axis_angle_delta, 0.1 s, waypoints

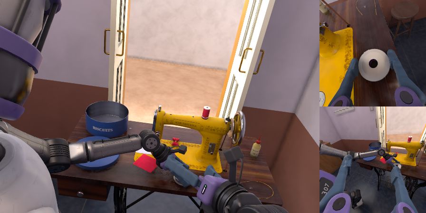R 409 -104 347, 26 93 -25, 85 -35 -40, 100. L 678 101 21, 53 -52 -67, -69 -72 0, 73. Camera 13 -374 753, 62 62 -49, 75 -66 12

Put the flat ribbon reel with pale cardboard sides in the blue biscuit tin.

left position: -0.6 0.5 4.2; rotation: 0.24 -0.87 -0.43 0.8; gripper: 6.4
